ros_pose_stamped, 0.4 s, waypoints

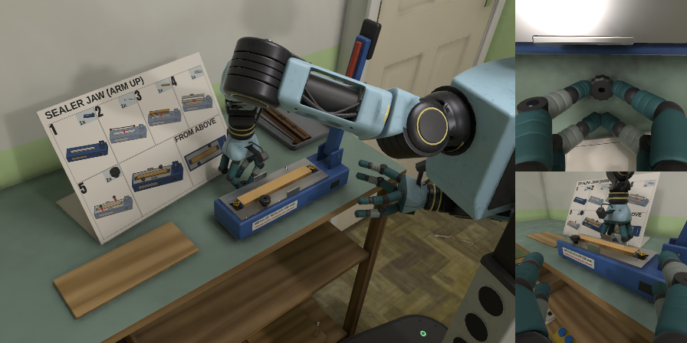R 206 196 92, 56 83 -2, 83 -56 1, 112, tips 19 -66 131, 19 66 131, -19 66 131, -19 -66 131. L 409 406 24, 0 0 -100, -26 97 0, 18, tips 18 18 130, 19 -17 130, -19 -6 127, -19 6 127. Base. Camera -430 750 757, 71 -33 -62, -39 -92 4
right_pose: {position: {x: 0.2059, y: 0.1957, z: 0.0924}, orientation: {x: -0.628, y: -0.337, z: -0.620, w: 0.329}}
right_gripper: {position: 0.1117}
right_thumb: {thumb_x: 0.0186, thumb_y: -0.0659, thumb_z: 0.1311}
right_index: {index_x: 0.0186, index_y: 0.0657, index_z: 0.1312}
right_middle: {middle_x: -0.0186, middle_y: 0.0657, middle_z: 0.1312}
right_ring: {ring_x: -0.0186, ring_y: -0.0658, ring_z: 0.1312}
left_pose: {position: {x: 0.4091, y: 0.4058, z: 0.0241}, orientation: {x: 0.130, y: -0.992, z: 0.001, w: 0.000}}
left_gripper: {position: 0.0183}
left_thumb: {thumb_x: 0.0184, thumb_y: 0.0176, thumb_z: 0.1301}
left_index: {index_x: 0.0186, index_y: -0.0169, index_z: 0.1303}
left_middle: {middle_x: -0.0186, middle_y: -0.0056, middle_z: 0.1266}
left_ring: {ring_x: -0.0186, ring_y: 0.0057, ring_z: 0.1267}
base: {forward: 0.0000, left: 0.0000, turn_left: 0.000}

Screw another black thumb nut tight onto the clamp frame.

right_pose: {position: {x: 0.2054, y: 0.1957, z: 0.0925}, orientation: {x: -0.628, y: -0.337, z: -0.620, w: 0.328}}
right_thumb: {thumb_x: 0.0186, thumb_y: -0.0658, thumb_z: 0.1312}
right_ring: {ring_x: -0.0186, ring_y: -0.0657, ring_z: 0.1312}
left_pose: {position: {x: 0.4101, y: 0.4066, z: 0.0401}, orientation: {x: 0.126, y: -0.992, z: 0.001, w: -0.002}}
left_gripper: {position: 0.0036}
left_thumb: {thumb_x: 0.0184, thumb_y: 0.0039, thumb_z: 0.1253}
left_index: {index_x: 0.0186, index_y: 0.0061, index_z: 0.1204}
left_middle: {middle_x: -0.0186, middle_y: 0.0050, middle_z: 0.1219}
left_ring: {ring_x: -0.0186, ring_y: -0.0053, ring_z: 0.1217}
base: {forward: -0.0001, left: 0.0000, turn_left: 0.000}
